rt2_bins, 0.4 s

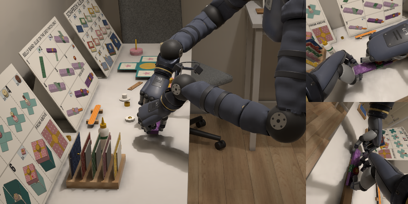R 466 5 25, 23 -6 -97, 25 97 0, 22, tips 17 21 107, 17 73 107, 6 43 74, -10 40 66, -22 39 58. L 461 85 28, -4 -43 -90, -100 0 4, 16, tips 14 -26 124, 15 -68 125, 6 -45 63, -10 -43 56, -22 -42 51. Camera 341 1471 740, 8 -91 -41, -100 -7 -3

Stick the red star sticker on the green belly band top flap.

0 131 132 128 128 128 128 196 128 128 128 128 128 128 128 128 128 128 128 128 128 128 128 128 128 128 128 128 128 252 128 128 128 128 128 128 128 128 128 128 128 128 128 128 128
